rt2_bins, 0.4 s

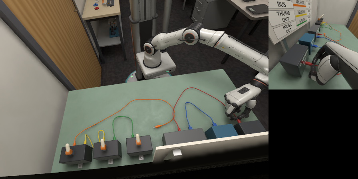R 772 217 30, 51 -10 -86, -20 -98 0, 0, tips 24 54 155, 26 78 157, 9 62 92, -14 59 81, -31 58 74. Base. Camera 885 -325 748, -56 8 -82, 27 96 -9

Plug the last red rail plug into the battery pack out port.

0 129 127 129 128 128 128 255 128 128 128 128 128 128 128 129 127 127 129 128 128 129 128 128 128 128
